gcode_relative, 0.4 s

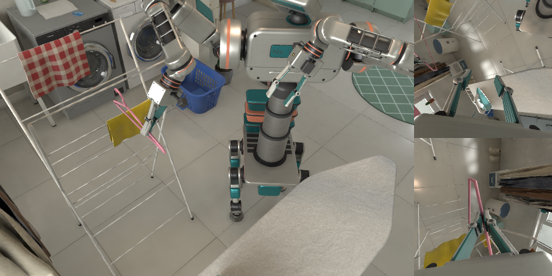R 523 -546 1229, 37 -45 -81, 69 -46 57, 6. L 369 -89 1269, 25 -47 -85, 1 88 -48, 65. Camera 1284 -295 2013, -68 -4 -73, -5 100 0

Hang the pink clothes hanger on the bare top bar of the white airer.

T1 G91 G1 X8.8 Y-60.9 Z-6.7 A-9.8 B-2.3 C-0.9 S0.0
